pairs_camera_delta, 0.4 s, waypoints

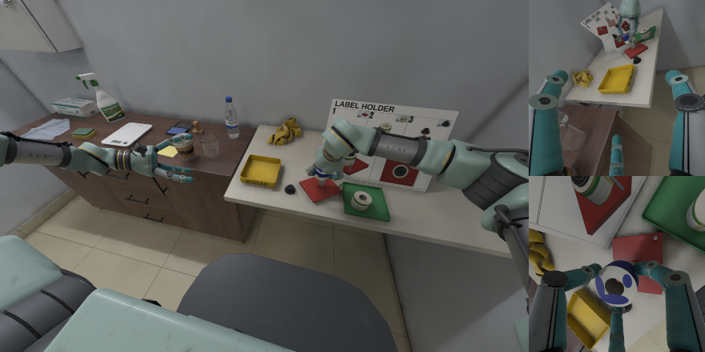R 213 -22 642, 12 30 95, -23 94 -26, 54, tips 0 -33 145, 31 17 146, -31 18 146. L -251 -45 579, 91 0 42, 31 68 -67, 142, tips 0 82 147, 71 -41 147, -71 -41 147. Base. Camera 546, 0 -70 -72

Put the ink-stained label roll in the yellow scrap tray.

R: position x=-155 y=-51 z=+33 rotation rx=-3.5 ry=-12.2 rz=-15.0 grip=-15 thumb thumb_x=+0 thumb_y=+9 thumb_z=-2 index index_x=-15 index_y=-6 index_z=-4 middle middle_x=+15 middle_y=-7 middle_z=-5 | L: position x=-1 y=+0 z=+1 rotation rx=+0.1 ry=+0.0 rz=+0.0 | base forward=+0 left=+0 turn_left=+0.0
